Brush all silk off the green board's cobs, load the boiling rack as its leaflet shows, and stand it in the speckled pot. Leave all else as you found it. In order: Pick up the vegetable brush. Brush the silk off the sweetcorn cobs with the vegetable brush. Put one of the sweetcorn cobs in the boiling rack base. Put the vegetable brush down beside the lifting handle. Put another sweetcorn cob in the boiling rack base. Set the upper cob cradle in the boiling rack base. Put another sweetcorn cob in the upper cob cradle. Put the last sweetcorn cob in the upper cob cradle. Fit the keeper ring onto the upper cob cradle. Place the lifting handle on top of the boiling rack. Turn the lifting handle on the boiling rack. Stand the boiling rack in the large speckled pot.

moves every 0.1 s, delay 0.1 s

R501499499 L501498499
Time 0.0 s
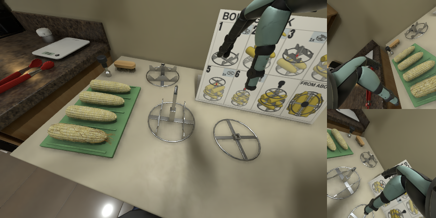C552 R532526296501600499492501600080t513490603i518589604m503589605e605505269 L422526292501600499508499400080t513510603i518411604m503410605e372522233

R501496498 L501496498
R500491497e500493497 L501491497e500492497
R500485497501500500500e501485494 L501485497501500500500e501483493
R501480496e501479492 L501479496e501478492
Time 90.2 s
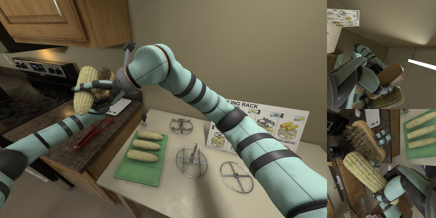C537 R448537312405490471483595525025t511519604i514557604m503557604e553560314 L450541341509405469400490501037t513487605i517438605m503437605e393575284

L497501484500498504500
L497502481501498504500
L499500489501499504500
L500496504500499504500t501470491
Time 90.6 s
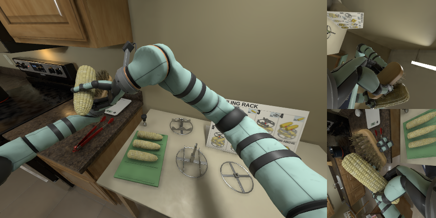C537 R448537311405490471483595525025t510519604i514557604m503557604e553560315 L449542336515406469401485499037t514487605i517438605m503437605e388574280

L501493513500499504500
L502492515501499504500
L501493511
L501495503500500501500
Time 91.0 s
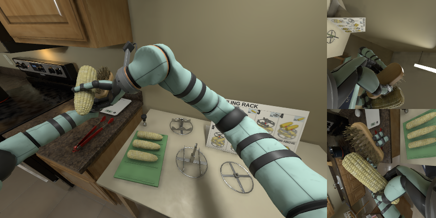C537 R448537312405490471483595525025t510519604i514557604m503557604e553560314 L449540341521408468402479497037t512487604i517438605m503437606e390572282

hold
hold
hold
L492503495502491500500
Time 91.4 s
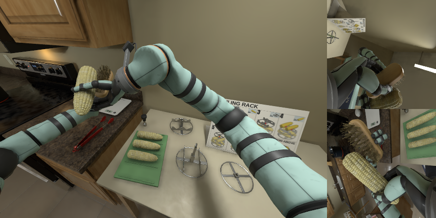C537 R448537311405490471483595525025t511519604i514557604m503557604e553560315 L449540342521408468402479497037t512487604i517437605m503437606e391572284

L480510491504481500500
Rt508539481m500488495 L470518490504478502500e477516468
L465523492503479506500e482521467
L467524497501485510500e487513475
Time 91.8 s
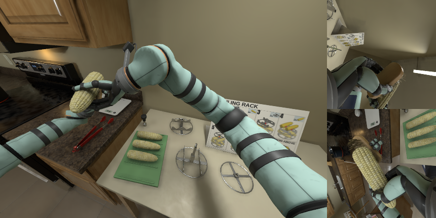C537 R448537311405490471483595525025t516520604i513558604m503557604e553560314 L440545339529409470406478474037t512487604i517437605m503437606e383575274

Rt499537482i504472489m501490496 L474521501498492512500e491500486
L487512502498497508500
R503498500500500500500t496536482
Rt497537482m502487496 L502498499
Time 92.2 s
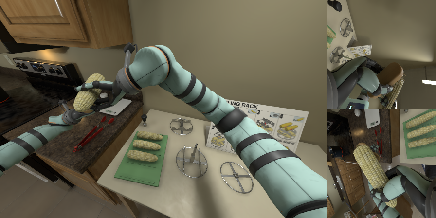C537 R448537312405490471483596524008t516532601i518553603m502552602e554560315 L430555340547415476415465460037t512487604i517437605m503437606e378578266

Rt501523489i498477491m501492499 L502498498500500500500
hold
R501500498501499499500 L499497497500499502500
R505510499505497494500t506524488i498477489m501494497 L493491494498497509500
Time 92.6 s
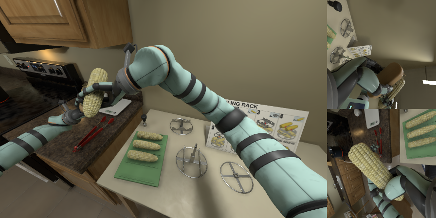C537 R448537312405490471483596524002t510534599i518551603m503547602e553560315 L429555340547415476415465460037t512487604i517437605m503437606e378578266

R510522499510495488500 L486485489496494516500
R513533498514492483500 L480479484494492523500
R514541498516490480500t507525487i497479491 L475475481492490528500
R516544499517490479500 L476471481492489530500
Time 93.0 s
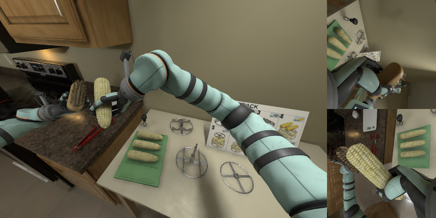C537 R452551312409515462499592539002t510533600i520550602m504546602e557556315 L423550336571430489434439456037t512487604i517437605m503437606e371565256

R517545499517490478500m500494496 L480468482492489531500
R516546499518490478500e498486500 L486466484491490531500
R514547499518490478500 L491463485491490530500
R514545500517490478500 L496461485492490530500
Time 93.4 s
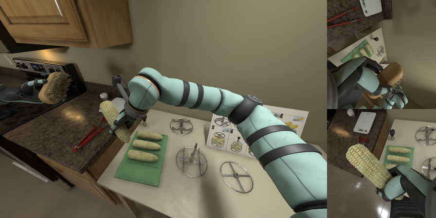C537 R459573312426553458519576563002t511533600i520550603m504545601e560550315 L415537329595470510477412459037t512487604i517437605m503437606e367541241

R515544499518490478500t507525487 L500460485492490530500
R515544498518490478500 L505460486491489530500
R514545498518490478500 L511460487491488531500t502470492m501511497
R514545497517490478500 L517461490491489530500e515476536
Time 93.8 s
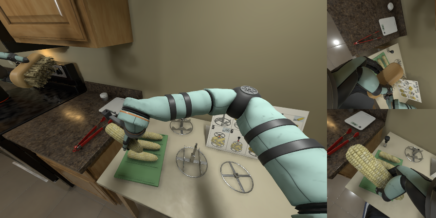C537 R466595312456583467528548583002t512533600i520550603m504545600e554543315 L414523324595518527526408471037t512487604i517437605m503437606e370531240

R514545497517490478500e467497495 L522463492492490530500
R513544497517490479500e463501493 L523472493493493529500
R512543496517491481500 L521483493495498528500
R510535496513493485500t507525487m500495497 L514498493498507526500
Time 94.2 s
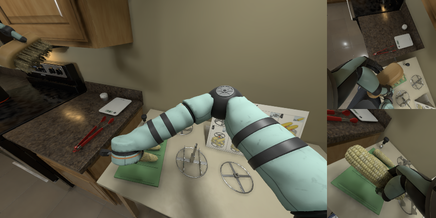C537 R473617312490599486524516596002t513533600i520550603m504544600e540542312 L420511321573559535566426487037t512487604i517438605m503437606e378519253

R506528496509495490500 L507515494499516523500
R503523497505497495500 L501527497500522521500
R502520498503499498500 L498534499501525520500
R502519498 L498536498501527520500
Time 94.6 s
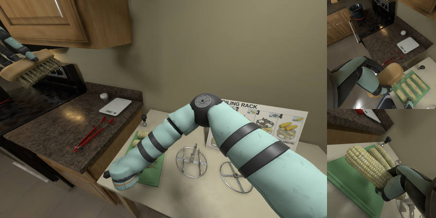C537 R476630312505600498519501598001t514533601i520550603m505543599e529545309 L421521319554582519582453467037t511487604i517438605m503437606e381514254

R502519498500500500500 L500536497502527520500
R501517497 L500536496502527520500
R500514498 L498536496501527519500
R500508498 L497535496501526519500
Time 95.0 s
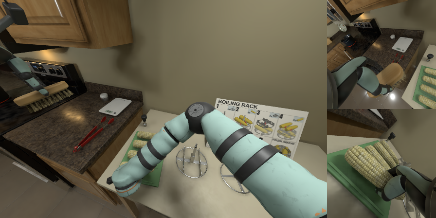C537 R476639312506600498519501598001t514533601i520550603m505543599e526552308 L420539318530595503572479433037t511487604i517438605m503437606e377519250

L497534496502525518500
L498529496501521516500
L499522496501517512500
Rt507525488m499495498 L500512497501510507500
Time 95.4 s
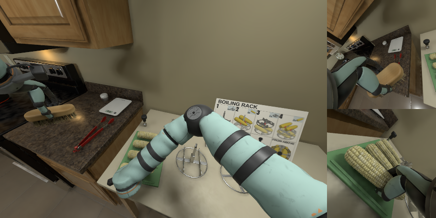C537 R476641312505600498519501598001t514533601i520550603m505543599e526554308 L417554317504600499547497412037t511487604i517438605m503437606e373524246

hold
hold
Ri497478490m500497498
Lt504470492m500511496
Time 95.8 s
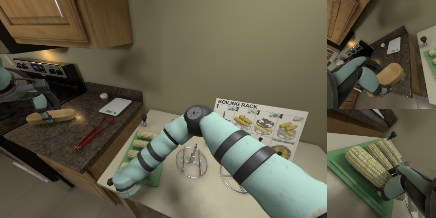C537 R476641312505600498519501598001t516532601i520550603m503542599e526554308 L417556316500600499542499409037t511487604i517438605m503437606e372525244

hold
R501498500t504525487i499477489m501499499
hold
hold
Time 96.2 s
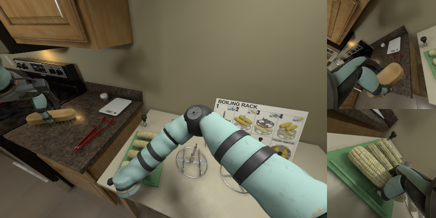C537 R476641312505600498519501598001t517532601i517550603m503541598e526554308 L417556316501600499542499409037t512487605i517438605m503437605e373525244

Rt502525488m500498499
hold
hold
Rt502513495i500488496m500499499
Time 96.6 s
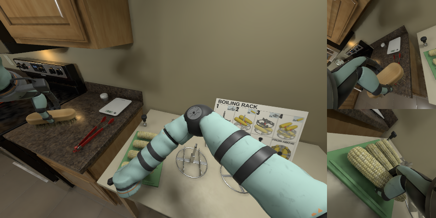C537 R476641312505600498519501598001t515532601i517550602m504542598e526554308 L417556316501600499542499409037t512487605i517438605m503437605e373525244

Rt502500500i500499500m501500500
Rt502499500i500501500m500501500
Rt502499500i499501500m500502500
Rt501500500i500501500m500503501
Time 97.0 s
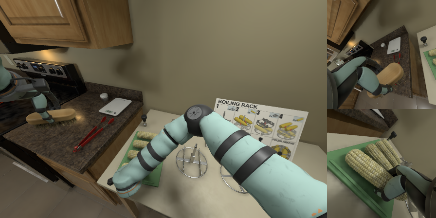C537 R476641312505600498519501598006t515529602i518553603m504542599e526554308 L417556316501600499542499409037t512487605i517438605m503437605e373525244

Rt501499500i500501500m500503501
Rt499489501i500511501m500514503
Rt498478502i500521502m500521505
Rt497472502i500527501m500523505
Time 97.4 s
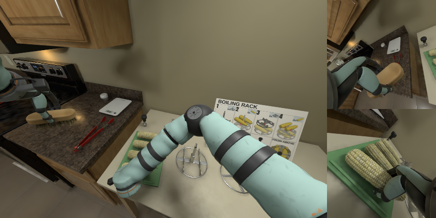C537 R476641312505600498519501598018t515524602i517559604m504551601e526554308 L417556316501600499542499409037t512487605i517438605m503437605e372525244

Rt498484501i500514500m500520503
Rt499494500i500502500m500515501
Rt499502500i500494500m500506500
Rm499500500
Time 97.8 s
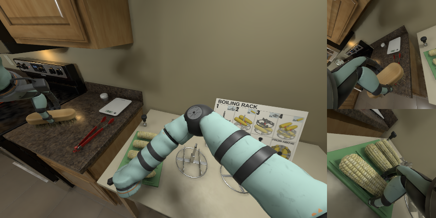C537 R476641312505600498519501598058t513504604i517576605m504575605e526554308 L417556316501600499542499409037t512487605i517438605m503437605e373525244

Rm500497500
R502499500
hold
R501497501500500502500
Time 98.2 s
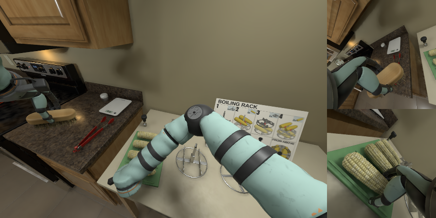C537 R476641312505600498519501598054t512506604i517572605m504573605e526554308 L417556316501600499542499409037t512487605i517438605m503437605e373525244

R500495503501500504500
R500495503501500504500
hold
hold
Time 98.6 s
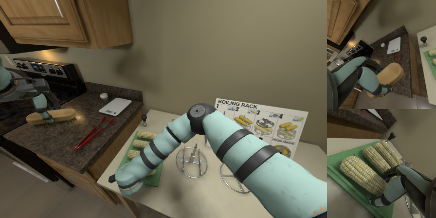C537 R476640313501600499519501598054t512506604i517572605m504573605e528553309 L417556316501600499542499409037t512487605i517438605m503437605e372525244

R501498499
hold
Rt500506500i500494500m500495500
hold
Rm500495500
Rt500505500i500495500m500495500
Rt500504500i500495500m500495500
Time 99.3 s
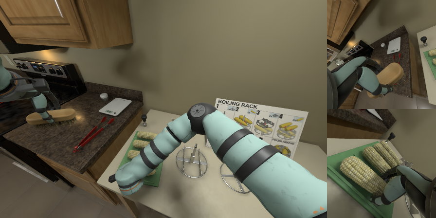C537 R476639313501600499519501598045t512510604i517568605m504569605e528553309 L417556316501600499542499409037t512487605i517438605m503437605e372525244

Rt500504500i500495500m500495500
Rt500499500i500498500m500495500
Rt501508499i500495499m500498499
Rt502525494i500485497m500493498
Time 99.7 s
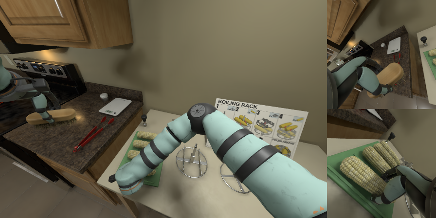C537 R476639313501600499519501598039t512513604i517564605m504564605e528553309 L417556316501600499542499409037t512487605i517438605m503437605e372525244

Rt504540485i500476492m500489496
Rt505541483i499474491m500487496
Rt505541482i499472489m500484495 Lt502470491
Ri499471489m500483495
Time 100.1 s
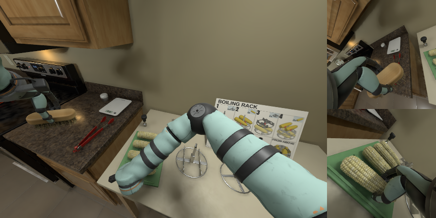C537 R476640313501600499519501598032t512518604i518562605m504563605e528553309 L417556316501600499542499409037t512487605i517438605m503437605e372525244

hold
R501490499e503498502
R500477499
R501464499500501500500
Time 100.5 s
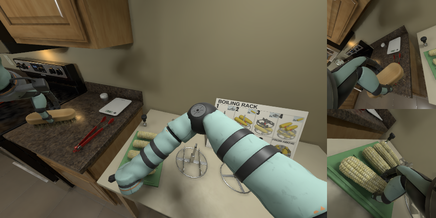C537 R476638313501600499519501598031t512517604i520561605m504562605e529552310 L417555316501600499542499409037t512487604i517438605m503437605e373525244

R504453500500504500500
R508453502500512500500
R513459505500521499500
R516465507499528498500
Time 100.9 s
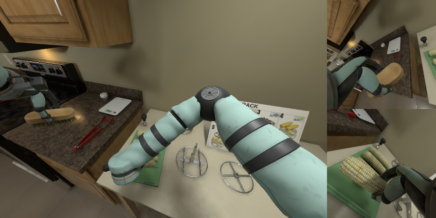C537 R477620314500600499528501596031t512517604i520561605m503562605e532539309 L417555316501600499542499409037t512487604i517438605m503437605e373525244

R518467508499532497500e502485497
R518468508500533497500
R519468508500533497500t507540481m501485495
R519470509499533498500 L502499498
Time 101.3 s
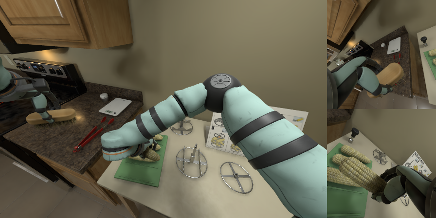C537 R484608317503600497563500578031t512517604i520560605m503562605e533531308 L417556316501600499542499409037t512487604i517438605m503437605e373525244

R518470510499533498500
R519474510500533497500
R521479510500533497500
R523486512500533498500e509503504
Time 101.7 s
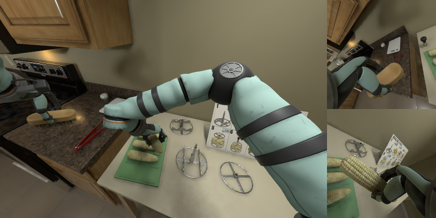C537 R492594322504600494595498532031t514518604i520561605m505562605e535525307 L417556316500600499542499409037t512487604i517438605m503437605e372525244

R524493513500533498500
R526498513500533497500
R527499513500532497500
R526499511500532498500e513506505
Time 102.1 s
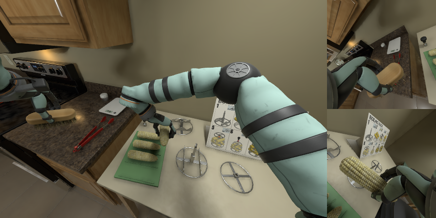C537 R503590327504600491598494481030t514518604i520561605m505562605e541527309 L417556316501600499542499409037t512487604i517438605m503437605e372525244

R525498511500532498500e514505504 L501498498
R525499511500532497500e513505504
R525500511500532498500e515508506
R525504511500532498500
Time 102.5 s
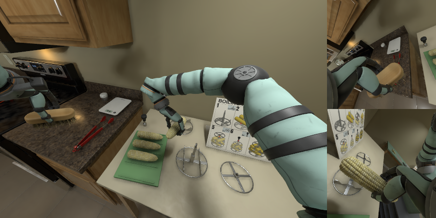C537 R513590332503599489576491436030t514518604i520561605m505561604e548529310 L417556316501600499542499409037t512487604i517438605m503437605e372525243

R524507510499532498500
R524509511499532498500
R524511511500532497500
R523511510500531497500
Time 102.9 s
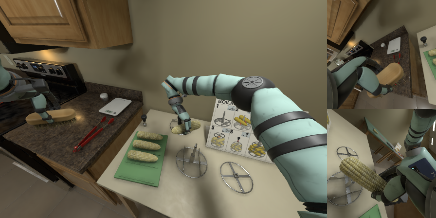C537 R523594338499599487535488407030t514518604i520560605m505561604e559537313 L417556316501600499542499409037t512487604i517438605m503437605e372525243

R521510508500529498500
R518509506500525499500
R514506504500518499500
R508503502500511499500
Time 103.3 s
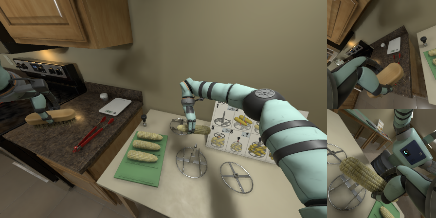C537 R531599343497599487492487401030t514518604i520560605m505561604e571545313 L416556316501600499542499409037t512487604i517438605m503437605e372525243

R503500500
hold
hold
hold
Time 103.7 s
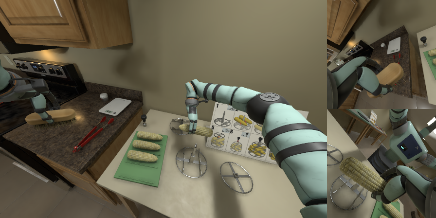C537 R533601344496599487482487403030t514518604i520560605m505561604e573547313 L416556316500600499542499409037t512487604i517438605m503437605e372525243

hold
hold
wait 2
R501513495
R501530493
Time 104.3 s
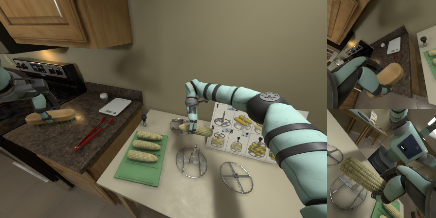C537 R533601344496599487482487403030t514518604i520560605m505561604e573547313 L416556316500600499542499409037t512487604i517438605m503437605e372525243

R502541493500501500500
R502545492
R501542491
R501535490t506540481i497471488m499487496
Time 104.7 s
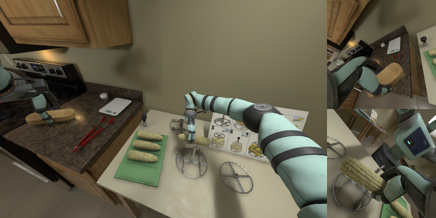C537 R534619341496599487481486403030t514518604i520560605m505561604e574558313 L416556316500600499542499409037t512487604i517438605m503437605e372525243

R500527492
R499522494
R500519496i500472489
R501516497
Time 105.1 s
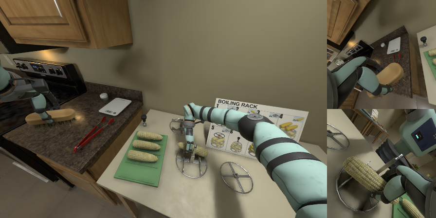C537 R533633338496599487481486403029t516518604i516560605m503559604e574567312 L416556316500600499542499409037t512487604i517438605m503437605e372525243

R501508498
Rt502539481i503473490
hold
Rt500539481
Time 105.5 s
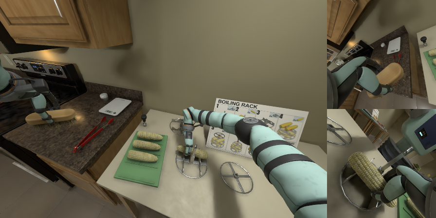C537 R533638338496599487481486403029t517518604i512560604m503559604e572569312 L416556316500600499542499409037t512487604i517438605m503437605e372525243

R501499498t499530489i504478494m501491498
Rt499511498i502493499m501497499
Rt501499500i499500500m500500499
Rt501499500i499501500m500501500
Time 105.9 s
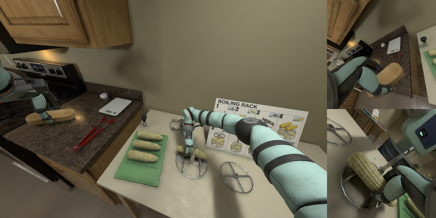C537 R533638338496599487481487403030t516518604i513561605m502560605e573570312 L416556316500600499542499409037t512487604i517438605m503437605e372525243

Rt501499500i498501500m500501500
Rt501499499i499502499m500502500
Rt500495500i499506500m500505500
Rt498489499i501512500m501511500
